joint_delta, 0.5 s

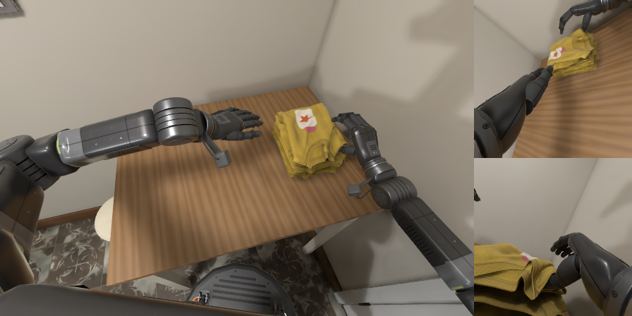R joints 11 45 -25 97 38 12 14, 552 -235 110, 76 43 -48, 49 11 87, 57, tips 16 11 125, 21 83 125, 4 83 125, -12 83 122, -27 85 110. L joints 63 43 -69 125 42 -68 37, 439 65 139, 16 -2 -99, -75 64 -13, 30, tips 55 -104 74, 27 -144 97, 5 -153 102, -18 -145 97, -40 -122 85. Torso joints 283. Base. Camera 89 8 583, 57 7 -82, 12 -99 -1

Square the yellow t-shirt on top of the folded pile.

R513513474497504516516501t500499499i500499500m500501500r500500500l500500500 L500500500500500500500501t500500500i500500500m500500500r500500500
